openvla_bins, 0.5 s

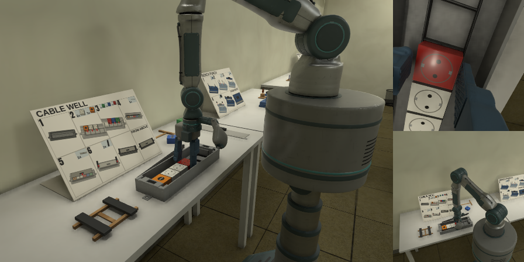R -17 118 953, 0 94 34, 85 18 -50, 55. Base. Camera 469, 0 -94 -34

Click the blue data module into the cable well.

124 85 130 129 120 126 155 128 128 128
